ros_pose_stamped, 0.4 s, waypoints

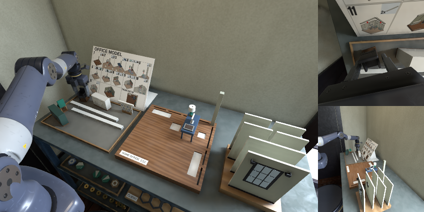R 649 354 56, 0 0 -100, 18 -98 0, 62. Base. Camera 56 -373 660, 71 28 -65, 37 -93 1
pose: {position: {x: 0.6490, y: 0.3542, z: 0.0562}, orientation: {x: 0.996, y: 0.093, z: 0.000, w: 0.001}}
gripper: {position: 0.0624}
base: {forward: 0.0000, left: 0.0000, turn_left: 0.000}

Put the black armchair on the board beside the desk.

pose: {position: {x: 0.6494, y: 0.3556, z: 0.0490}, orientation: {x: 0.996, y: 0.093, z: 0.001, w: 0.001}}
